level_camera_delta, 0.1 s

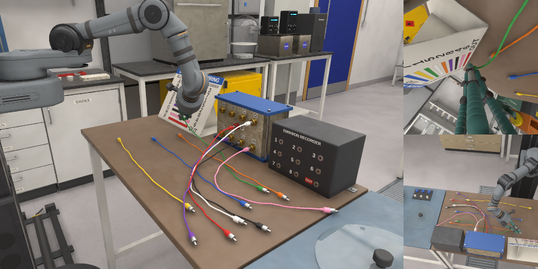R -77 384 1172, -19 64 74, 17 77 -62, 15. Base. Camera 473, 0 37 93, 100 0 0

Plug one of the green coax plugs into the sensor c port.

R525467470500526501485 B500500500
